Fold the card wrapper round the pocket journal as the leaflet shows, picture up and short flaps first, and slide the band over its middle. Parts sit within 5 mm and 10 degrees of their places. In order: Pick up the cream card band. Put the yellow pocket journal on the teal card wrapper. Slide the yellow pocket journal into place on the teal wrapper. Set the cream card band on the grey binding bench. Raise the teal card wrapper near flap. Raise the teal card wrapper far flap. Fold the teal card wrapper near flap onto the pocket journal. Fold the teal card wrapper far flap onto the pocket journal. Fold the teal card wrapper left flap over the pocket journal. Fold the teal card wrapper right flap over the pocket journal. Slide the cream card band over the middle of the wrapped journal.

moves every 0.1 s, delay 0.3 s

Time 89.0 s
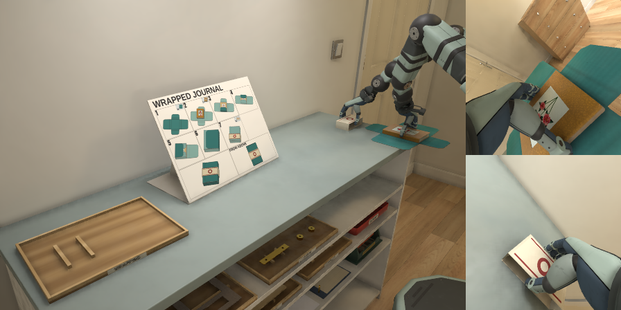C524 R623627631495600495425500567045t512509604i518571606m504562605r490565602e701538608 L675629604500600501428501431081t513518599i518404601m503405602r490404598e646525547

hold
Rt501506500i499498500m500498500
L500500499
R501499499
hold
L501500499
hold
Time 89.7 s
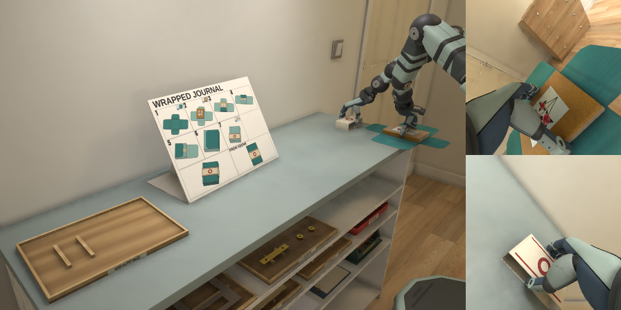C524 R623627632495600495425500566044t513510605i518571606m504562605r490565602e701538608 L675629604500600501428501431081t513517599i518404601m503404602r490403598e646525547

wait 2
Rt500503500i500499500m500499500
Rt500499500i500501500m500501500 Lr499502501
Rr500501500
Ri500501500m500501500
Rt500499500i500501500m500501500r500502500
Ri500502500m500502500r500503500
Rt500495500i500505500m500506500r500506500
Rt500492500i500509500m500512500r500512500
Rt500490500i500511500m500516500r500513500
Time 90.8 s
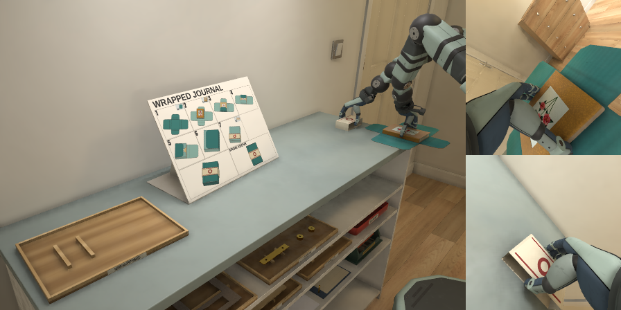C524 R623627631495600495425500567049t513508604i518573606m504564605r490567602e701538608 L675629604500600501428501431081t513517599i518404601m503404602r489404599e646525547

Rt500489500i500512498m500516500r500511500
Ri500507498r500508500
Ri500503500
Ri500499501
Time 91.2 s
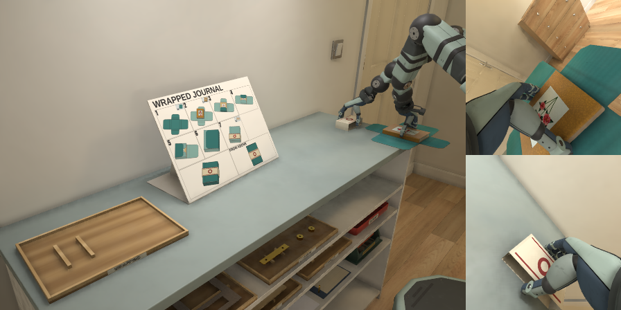C524 R623627632495600495425500567070t512498605i518585605m504578606r490580602e701538608 L675629604500600501428501431081t513517599i518404601m503404602r489404599e646525547

Lr500503501
Ri500497501
hold
Ri500498501
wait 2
R501497499
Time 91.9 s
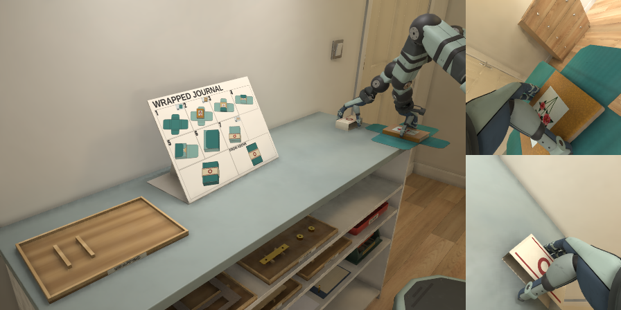C524 R623627631495600495425500567080t512493604i518586605m504586605r490586602e701538608 L675629604500600501428501431081t513517599i518404601m503404602r489404599e646525547

R501494499
R502488500
R503482500
R508478503500497500500
R514480507501493499500
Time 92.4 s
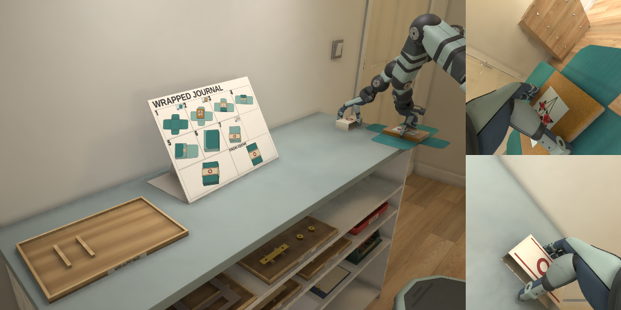C524 R623626631495600495425500567080t512493604i518585605m504586605r490586602e701537608 L675629604500600501428501431081t513517599i518404601m503404602r489404599e646525547

R521483512502489499500
R525486515502487499500
R527489516502487498500
R527490516502487498500
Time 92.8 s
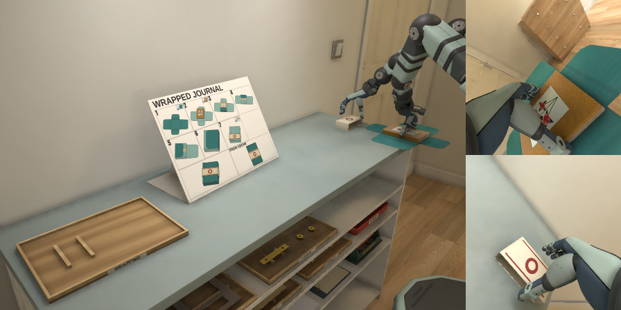C524 R626618633496600496422500563080t512493604i518585605m504586605r490586602e706531609 L675629604500600501428501431081t513517599i518404601m503404602r489404599e646525547

R527492515502486498500
R528493514502486499500
R529494513501486500500
R530496512500486500500
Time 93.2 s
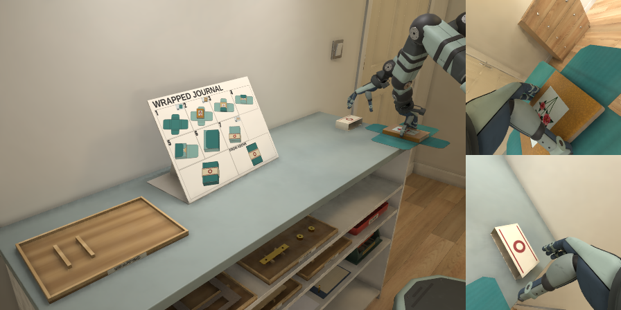C524 R637613640499600498412500547080t512493604i518585605m504586605r490586602e717525615 L675629604500600501428501431081t513517599i518404601m503404602r489404599e646525547

R530497510500485500500
R529498509500485500500
R529497510500486500500
R529498510500486499500
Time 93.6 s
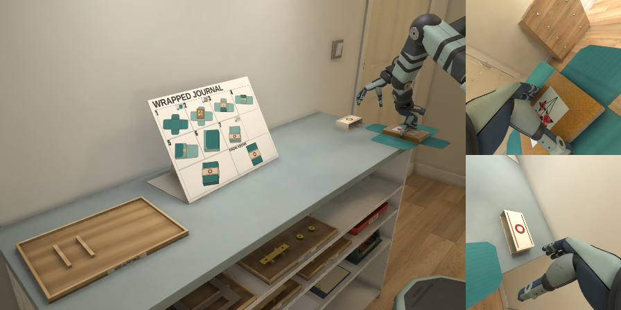C524 R651611647500600500403500524080t512493604i518585605m504586605r490586602e732523621 L675629604500600501428501431081t513517599i518404601m503404602r489404599e646525547

R529497510500485499500
R529497510500485500500
R527497510500486500500
R525498509500488500500
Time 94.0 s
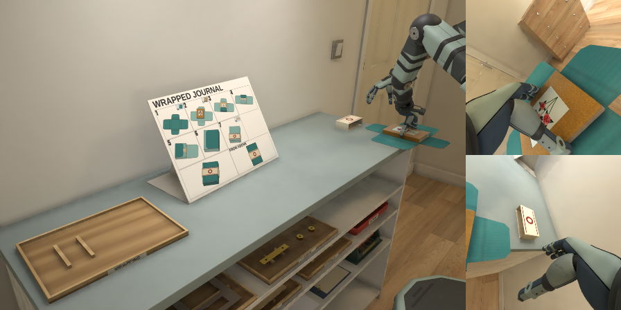C524 R663611652500600500400500502080t512493604i518585605m504586605r490586602e741523623 L675629604500600501428501431081t513517599i518404601m503404602r489404599e646525547

R519498506500491500500 L500500499
R513499504500494500500
R506499501
R502499500500499499500 Lt499480505i499514505r501503501
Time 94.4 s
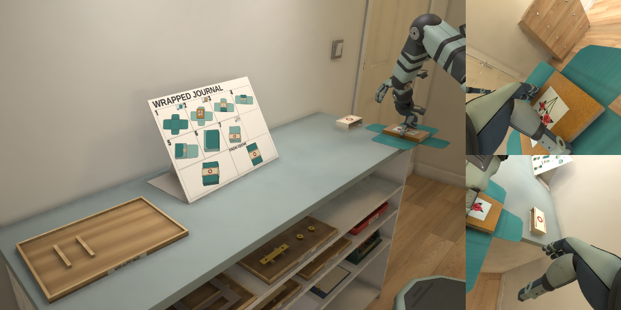C524 R675610656500600500401500483080t512493604i518585605m504586605r490586602e747525625 L675629604500600501428501431081t513517599i518404601m503404602r489404599e646525547

hold
R500500499500500500500
Ri500501500
Rt506503501i500504499m500501500
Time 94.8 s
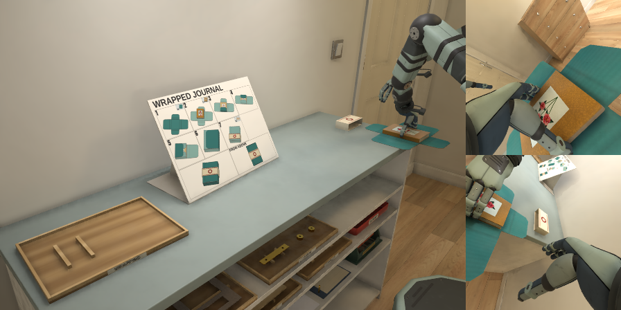C524 R677610657500600500402500479080t512493604i518585605m504586605r490586602e748525625 L675629604500600501428501431081t513517599i518404601m503404602r490404599e646525547

Rt529519501i501513494m500508499r500504499
Rt547545490i503521489m500521496r499515495
Rt542565473i504527482m500531489r498521492
Rt512572461i504523482m500532482r496528484
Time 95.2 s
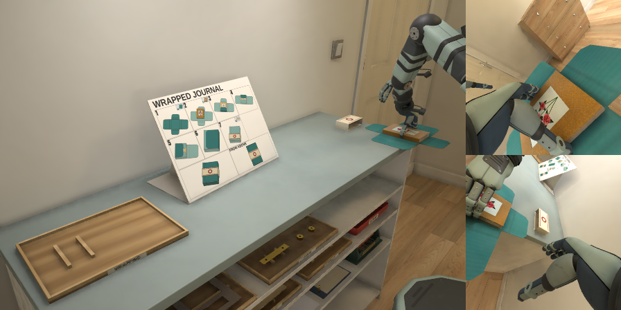C524 R677610658500600500402500479080t514493604i518587605m504586605r490586602e748525625 L675629604500600501428501431081t513517599i517404601m503404602r490404599e646525547

Rt491553468i502515487m500519488r497517489
Rt484529482i501507493m500509492r498509493
Rt487512493i500504496m500504496r499506494
Rt492505498i500501499m500503497r499505494
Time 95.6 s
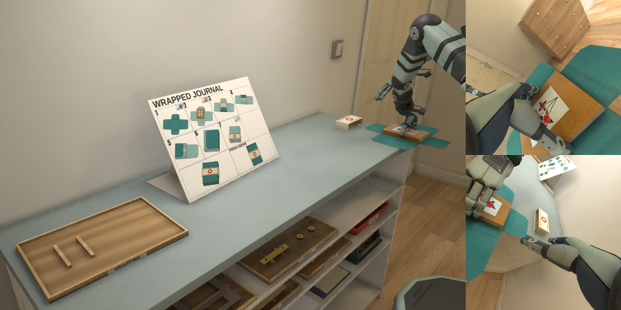C524 R677610658500600500402500479046t566556582i521612591m504618595r487608594e748525625 L675629604500600501428501431081t513517599i517404601m503404602r490404599e646525547

Ri500501498
Rt498501499
Ri500502498 L500501499
hold
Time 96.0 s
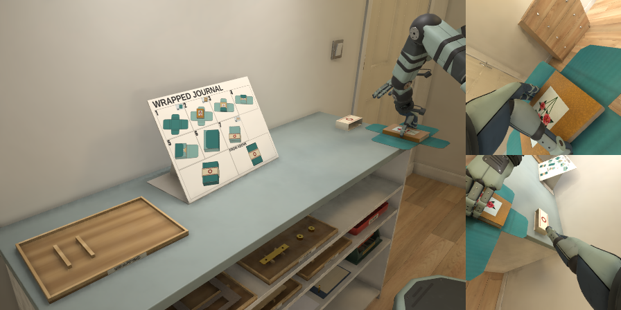C524 R677610658500600500402500479025t549586563i522619584m504628586r485620584e748525625 L675629604500600501428501431081t513517599i517404601m503404602r490404599e646525547

hold
Ri500500499 L500502499
Ri500500499
hold
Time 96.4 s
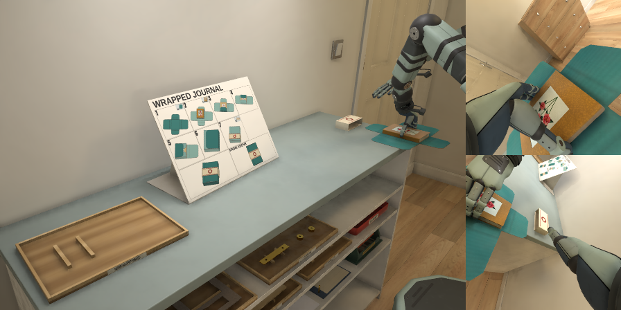C524 R677610658500600500402500479025t547587562i522620582m503629586r485622581e748525625 L675629604500600501428501431081t513517599i517404601m503404602r490404599e646525547

Ri500499500
hold
Ri501503496
R502499498
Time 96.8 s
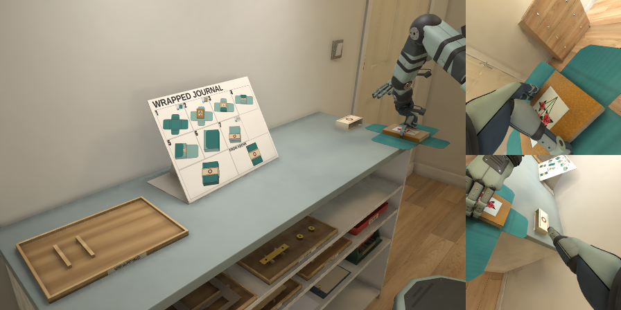C524 R677610657500600500402500479024t547587562i522618584m503629586r485622581e748525625 L675629604500600501428501431081t513517599i517404601m503404602r490404599e646525547

R505499497500499500500
R511500495500497500500e509502501 L500501499
R518502493500495500500i500499500
R524503491500493500500i500502497
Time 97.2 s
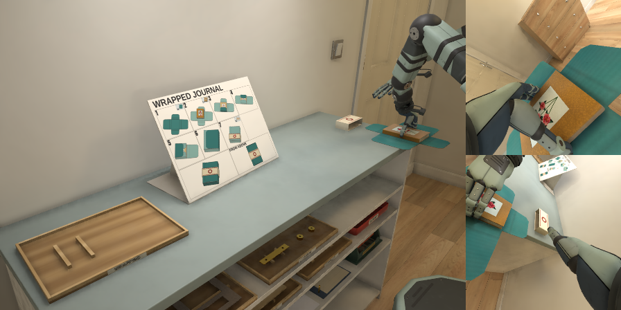C524 R678610657500600500402500479024t547587562i522618585m503629586r485622581e748525625 L675629604500600501428501431081t513517599i517404601m503404602r490404599e646525547

R528503490500493500500 Li500514505m501505501r499504501
R529503489500492500500
R530503490500492500500
R529503488500493500500
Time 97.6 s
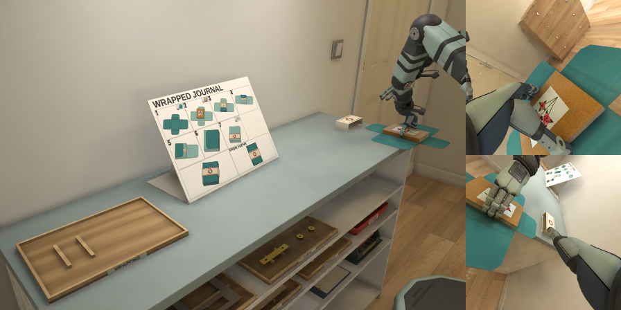C524 R686611655500600500404500471023t547587562i522617586m503629586r485622581e754525625 L675629604500600501428501431081t513517599i517404601m503404602r490404599e646525547

R526503485500493500500 Lr500502501
R523503482500493499500
R522503479500494499500
R521502477500495500500i500499500
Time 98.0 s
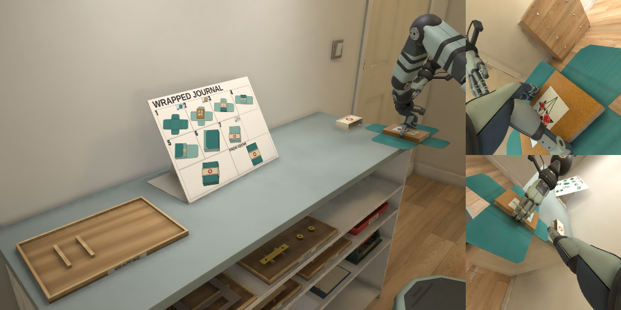C524 R698613650499600500408499460024t547587562i522618585m503629586r485622581e761522623 L675629604500600501428501431081t513517599i518404601m504404602r489404598e646525547

R520502476500495500500i500502497 Lm500506501r500504502
R520502477500495500500
R521502477500495499500
R521501476500495499500e512494492
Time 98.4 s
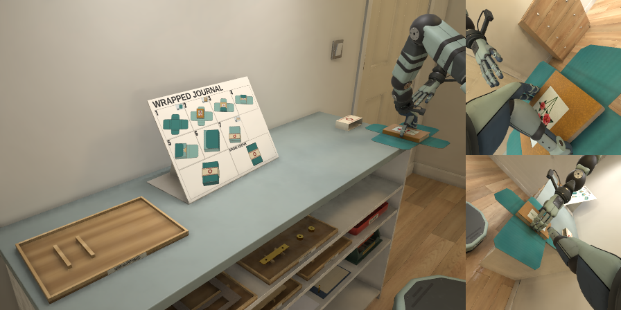C524 R708614642499600500412499453023t547587562i522617586m503629586r485622581e767519620 L675629604500600501428501431081t513517599i518404601m504404602r489404598e646525547

R520501476500495500500
R520501476500495500500 Lr500505502
R521502477500495500500
R522502477500494500500e500491491
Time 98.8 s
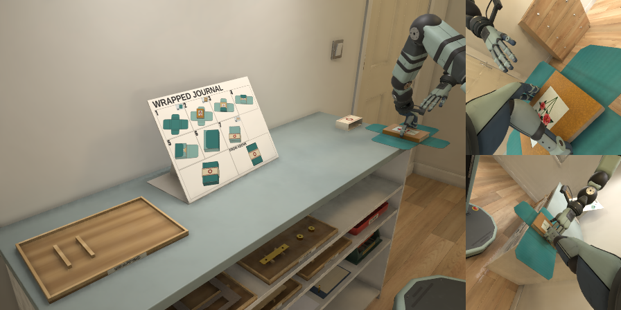C524 R718615631499600500416500445024t547587562i522618585m503629586r485622581e773515615 L675629604500600501428501431081t513517599i518404601m504404602r489404599e646525547

R521503477500494499500e489488492
R516507478500495499500e482490497
R510514480499497500500e484499505
R506520482499498500500
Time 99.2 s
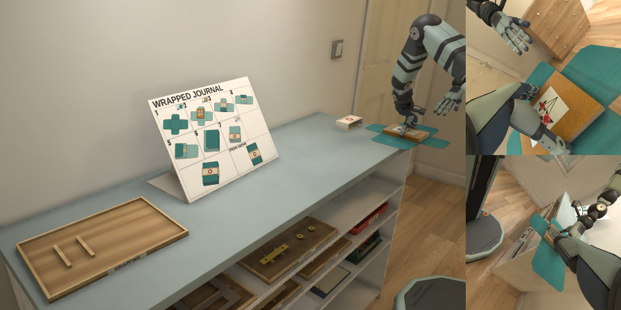C524 R727616621500600500421500439024t547587562i522618585m504629586r485622581e773510610 L675629604500600501428501431081t513518599i518404601m504404602r489404599e645525547

R503524483500498500500
R501526483500498500500
R501526482500498500500
R499526482500498500500
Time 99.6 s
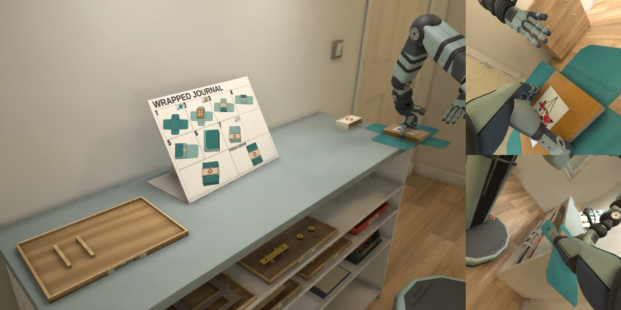C524 R730624614500600500424500435024t547587562i522618585m503629586r485622581e768512614 L675629604500600501428501431081t513517599i518404601m504404602r489404599e646525547

R498525483i500499500
R493523483500499500500i500502497
R486519482
R483511482
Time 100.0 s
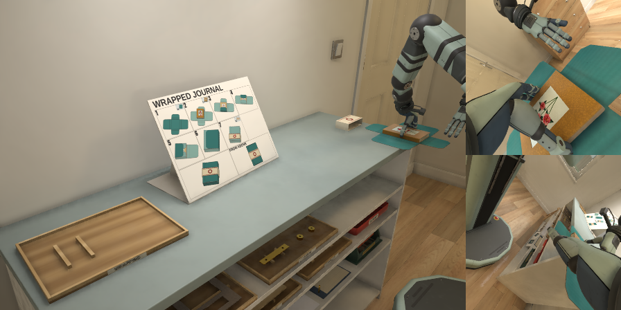C524 R730634607500600500425500433024t547587562i522618585m503629586r485622581e767519620 L675629604500600501428501431081t513517599i518404601m504404602r489404599e646525547

R484503483
R487500486
R491499489
R495499493
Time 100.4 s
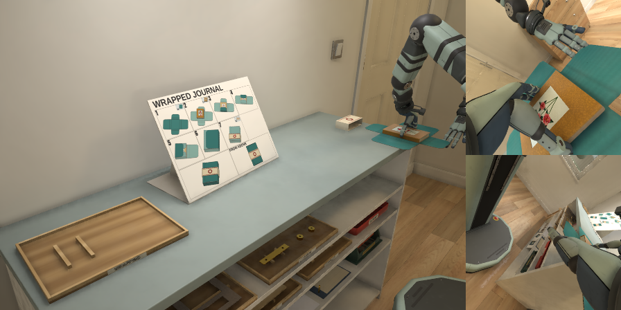C524 R725641600500600499426500433024t547587562i522618585m503629586r485622581e763527626 L675629604500600501428501431081t513517599i518404601m504404602r489404599e646525547

R498499497
Rr501501500
hold
hold
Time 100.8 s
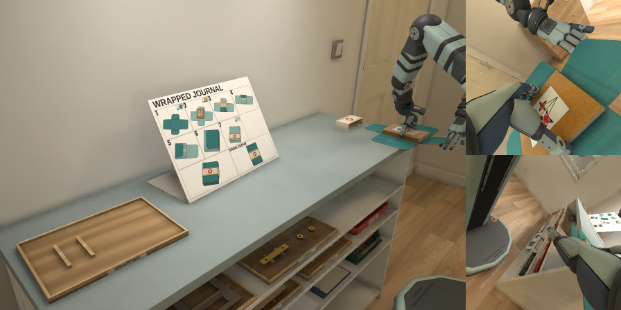C524 R722641597500600499426500433024t547587562i522618585m503629586r485621582e760528627 L675629604500600501428501431081t513517599i518404601m504404602r489404599e646525547

Rr500498502
Rr500499500
R499499499
Rr499501498
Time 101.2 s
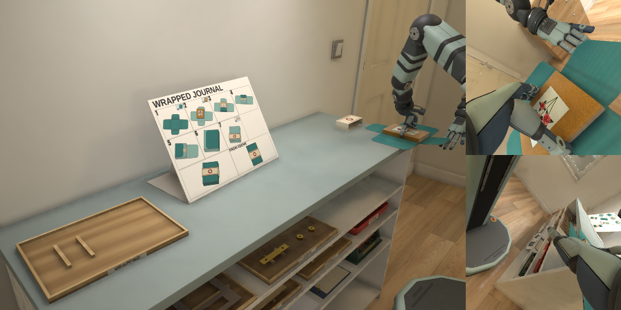C524 R721641597500600499426499433024t547587562i522618585m504629586r486622582e760528627 L675629604500600501428501431081t513517599i518404601m504404602r489404599e646525547

Ri500499500r499501499
Ri501502497
hold
Rr499501499
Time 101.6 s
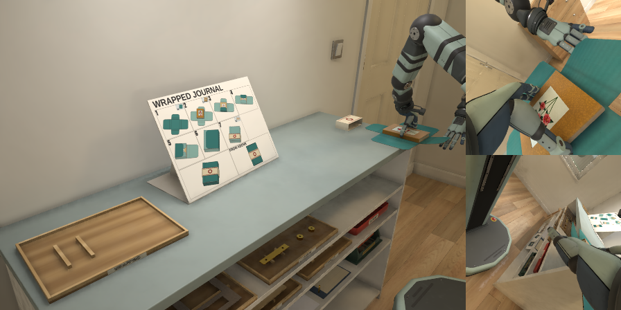C524 R721641597500600499426499433023t547587562i522617586m504629586r485621583e759528627 L675629604500600501428501431081t513517599i518404601m504404602r489404599e646525547

R500499499i500503496
R500497499r499502498 Lt500479505m499506501r501505502
R500495499
R500492498501500499500r500501499
R500490498r500501499
R500488498r500500499
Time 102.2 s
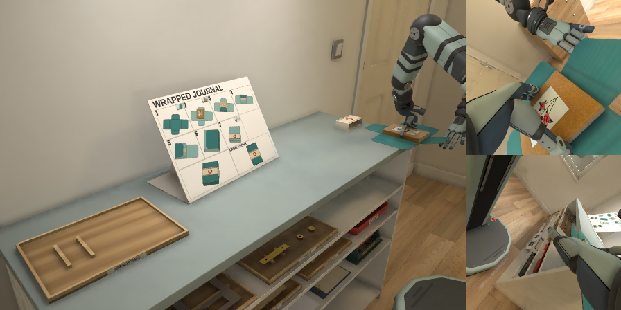C524 R721641597500600500426499433024t547587562i522618585m504629586r485622581e760527626 L675629604500600501428501431081t513517599i518404601m503404602r490404599e646525547

R500488499
R500488499
R499489500r501501499
R498489501i500499500r501500500
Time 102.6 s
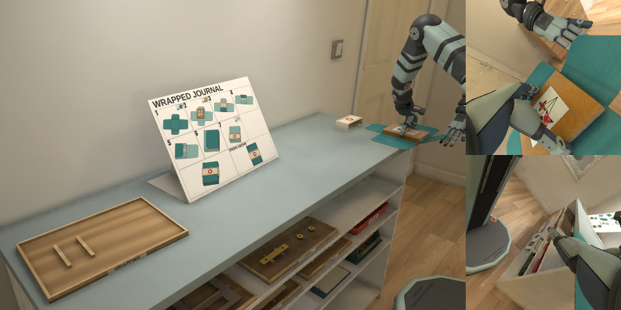C524 R721637596501600500426501433024t547587562i522618585m504629586r485622581e760524624 L675629604500600501428501431081t513517599i518404601m503404602r490404599e646525547

R497489501i500502497
R497490502
R496490502r500500501
R495490503
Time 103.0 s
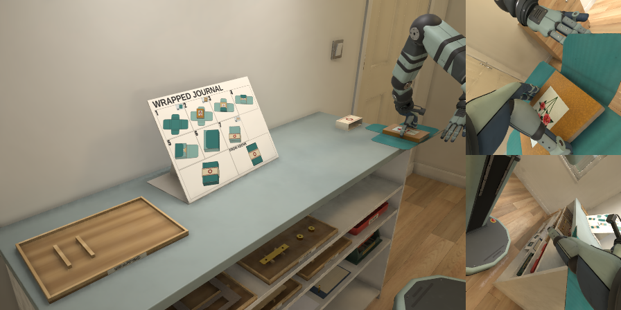C524 R721632597500600500426501433024t547587562i522618585m504629586r486622581e761519621 L675629604500600501428501431081t513517599i518404601m503404602r490404599e646525547

R493490503r499501500
R493491504r499501498
R493492504
R493493504r499501499
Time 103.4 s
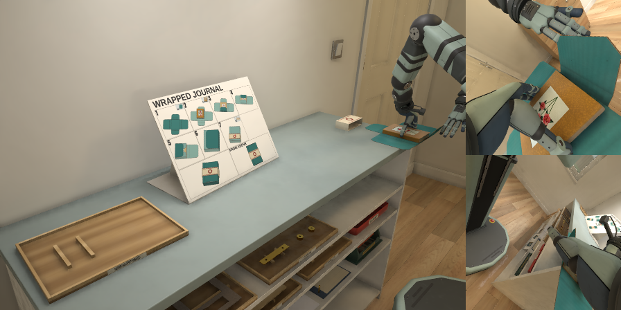C524 R719628598501600500426501433024t547587562i522618585m504629586r486622582e761515618 L675629604500600501428501431081t513517599i518404601m503404602r490404599e646525547

R492494505
R492496505
R492497505r499502497
R494497504
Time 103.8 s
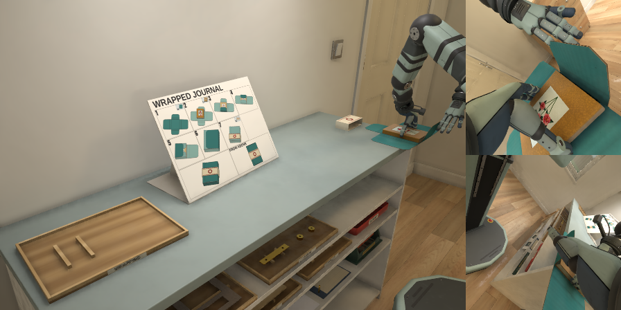C524 R716625600501600500426501433024t547587562i522618585m504629586r486621584e760513616 L675629604500600501428501431081t513517599i518404601m503404602r490404599e646525547

R496498503
R497498502
Rr498502497 Lm501506501r499504502
hold
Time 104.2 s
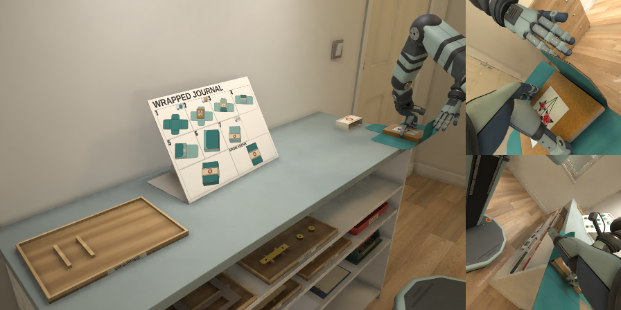C524 R713624603501600500426501433024t547587562i522618585m504629586r485622582e759512616 L675629604500600501428501431081t513517599i518404601m503404602r490404599e646525547

Ri500499500r498502496
Ri501502497r499502496 Lr500506502
R500500499r499502495
Rr499502495
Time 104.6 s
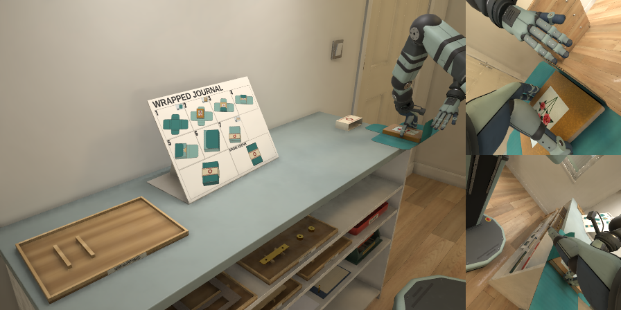C524 R712623603501600500426501433023t547587562i522617586m504629586r485621583e758512616 L675629604500600501428501431081t513517599i518404601m504404602r489404600e646525547

R499501500i500503496r499503494
R498501502499500500500r499503493
R497501503498500500500r499503493
R496501503498500499500r499503492
R495501504 Lt499478505r500505501
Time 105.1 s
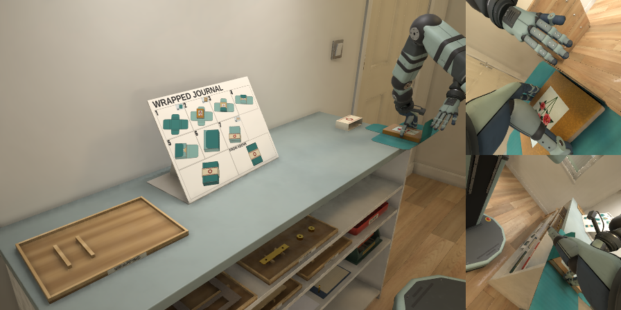C524 R712624604500600500426500433024t547587562i522618585m504629586r485622582e758512616 L675629604500600501428501431081t513517599i518404601m504404602r489404600e646525547

R495500504499500498500r499501497
R495501504r499500500
R495502504498500499500r499499502 Lr501503501
R495503504498500499500r499499503
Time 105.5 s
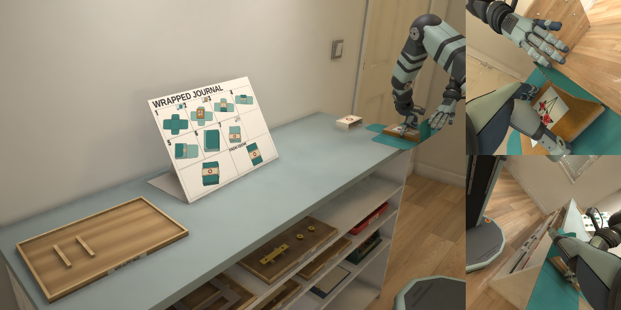C524 R710624606502600498426500433024t547587562i522618585m504629586r485625574e757514617 L675629604500600501428501431081t513517599i518404601m504404602r489404599e646525547

R496504504499501498500i500499500r499499503
R496504504499501498500i500502497r499498504
R497505503
R497505502499500499500r499497504
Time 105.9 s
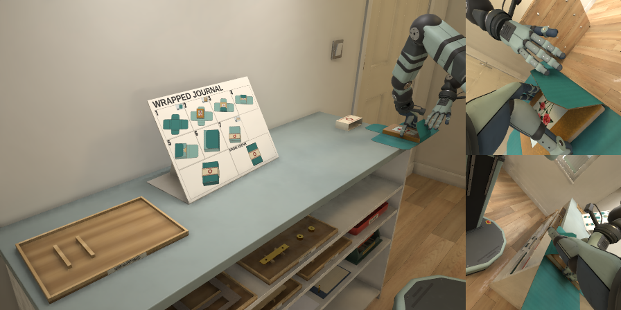C524 R708625608504600495426499432024t547587562i522618585m504629586r485625575e754516619 L675629604500600501428501431081t513517599i518403601m504404602r490404599e646525547

R498505502499500498500r499497504
R497503502499500498500r500497505
R498502501r500497505
R499501501r500497505
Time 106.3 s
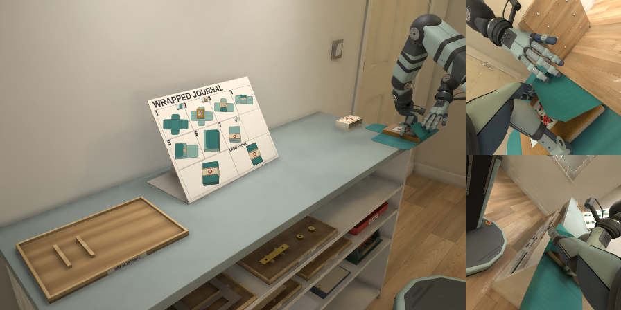C524 R707627609505600493426499433024t547587562i522618585m504629586r484625576e752518621 L675629604500600501428501431081t513517599i518403601m504404602r490404599e646525547

R499501500
Rr500496505
R500500499r500496505
hold
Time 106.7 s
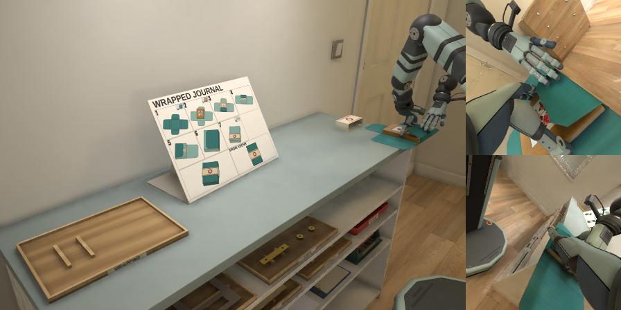C524 R706628610506600492426500433024t547587562i522618585m504629586r485624579e751519621 L675629604500600501428501431081t513517599i518403601m504404602r490404599e646525547

hold
Rr500496504
Rr500496504
hold
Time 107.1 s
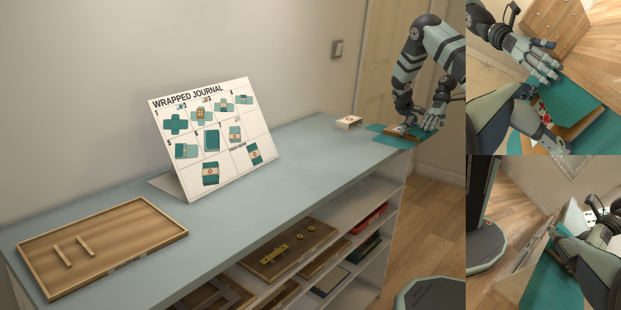C524 R706629610506600493426500433024t547587562i522618585m504629586r485622582e751519622 L675629604500600501428501431081t513517599i518403601m504404602r490404599e646525547

Rr500498502
Ri500499500r500499501
Ri501502497
R500500499499500499500r500499500
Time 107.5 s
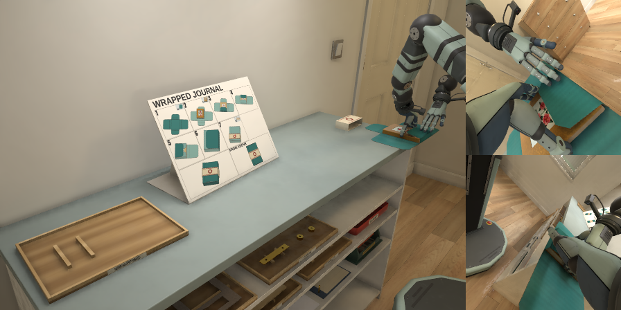C524 R706629610506600493426500433023t547587562i522617586m504629586r485620584e751519622 L675629604500600501428501431081t513517599i518403601m504404602r490404599e646525547

R500500499498500498500r500499500
R500500499498500497500i500503496r500500499
R500500500497500497500
R500500500497500497500r500501500
R500500500497500496500
R499500500496501496500
